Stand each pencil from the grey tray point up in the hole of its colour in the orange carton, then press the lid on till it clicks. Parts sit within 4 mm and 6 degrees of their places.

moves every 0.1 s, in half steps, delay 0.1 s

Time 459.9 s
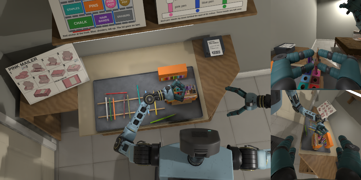C567 R583854378413544521496451587112t519434631i519566631m481566631r481434631e654879313 L534890412597503524524499403007t519512610i519489609m481488609r481512609e442907336

L452466487455504504500
L445466487431504505500
L442476487413504509500e443446521
L443484488403500512500
L445494487398494515500
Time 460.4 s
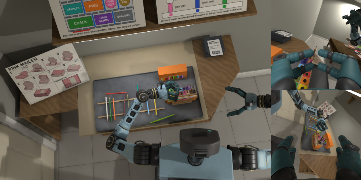C567 R583854378413544521496451587112t519434631i519566631m481566631r481434631e654879313 L523885410597517517523456413007t519512610i519489609m481488609r481512609e431898339

L447502487397488516500
L450508488397482521500
L451510489399478522500
L451512489401472526500
L453516491404466526500
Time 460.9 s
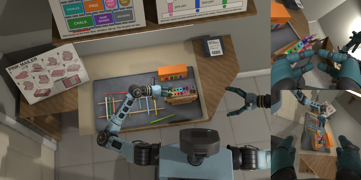C567 R583854378413544521496451587112t519434631i519566631m481566631r481434631e654879313 L513887408592539508540414467007t519512610i519489609m481488609r481512609e422885342

L454520490405460528500
L456522489408456528500
L456524489410450531500
L456526489413446531500
L457528490417440533500
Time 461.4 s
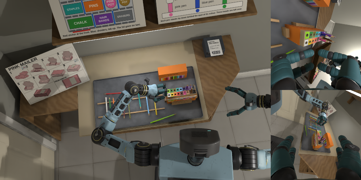C567 R583854378413545521496451587112t519434631i519566631m481566631r481434631e654879313 L504892406580560502555425538007t519512610i519488609m481488609r481512609e417876343

L458528492422436533500
L460528490426432534500
L461528489430428534500
L463528491433424534500
L464530490437422533500
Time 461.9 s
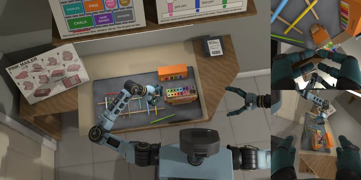C567 R583854378413545521496451587112t519434631i519566631m481566631r481434631e654879313 L495899404563577500534472590007t519512610i519488609m481488609r481512609e415871343

L465532491441418535500
L465532491446416534500
L467532493450412533500
L468530492456410534500
L468532492458406535500
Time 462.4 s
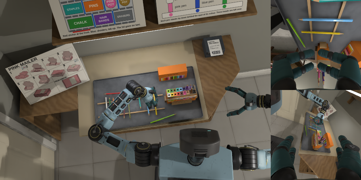C567 R583854378413545521496451587112t519434631i519566631m481566631r481434631e654879313 L488906403543590500477511597007t519512610i519488609m481488609r481512609e415869345

L471532492463404534500
L471534492467402533500
L473536491472402532500
L474538492477400533500
L477540493482400532500
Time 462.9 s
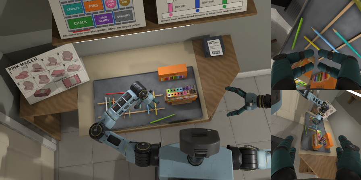C567 R583854378413545521496451587112t519434631i519566631m481566631r481434631e654879313 L481914402521598500419518555007t519512610i519488609m481488609r481512609e417870347

L481540495486402531500
L484540495492408529500
L486542495495422524500
L489544496498444517500
L493538498499466511500
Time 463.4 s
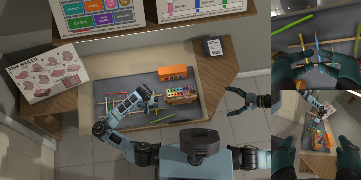C567 R583854378413545521496451587112t519434631i519566631m481566631r481434631e654879313 L477922401503600500400503498007t519512610i519488609m481488609r481512609e420873349

L496524498499482506500
hold
hold
hold
hold
hold
